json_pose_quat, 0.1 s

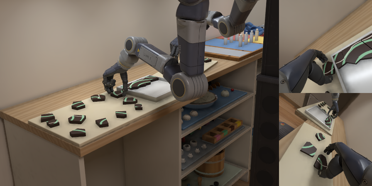R 532 -342 47, 1 1 -100, 10 100 2, 64, tips 15 8 124, 23 86 126, 6 87 126, -10 40 66, -22 39 59. L 493 151 30, 2 1 -100, -99 -10 -2, 54, tips 15 -12 124, 24 -81 125, 6 -81 125, -10 -40 66, -21 -39 60. Base. Camera -543 1140 532, 64 -69 -34, -74 -67 -4
{"right": {"position": [0.532, -0.342, 0.047], "rotation": [0.003, 0.048, 0.999, 0.007], "gripper": 0.064, "thumb": [0.015, 0.008, 0.124], "index": [0.023, 0.086, 0.126], "middle": [0.006, 0.087, 0.126], "ring": [-0.010, 0.040, 0.066], "little": [-0.022, 0.039, 0.059]}, "left": {"position": [0.493, 0.151, 0.030], "rotation": [0.010, -0.742, 0.671, -0.005], "gripper": 0.054, "thumb": [0.015, -0.012, 0.124], "index": [0.024, -0.081, 0.125], "middle": [0.006, -0.081, 0.125], "ring": [-0.010, -0.040, 0.066], "little": [-0.021, -0.039, 0.060]}, "base": [0.000, 0.000, 0.000]}

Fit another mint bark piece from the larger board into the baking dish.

{"right": {"index": [0.023, 0.087, 0.126]}, "left": {"position": [0.493, 0.151, 0.028], "gripper": 0.055, "middle": [0.007, -0.081, 0.125], "ring": [-0.010, -0.041, 0.065]}}
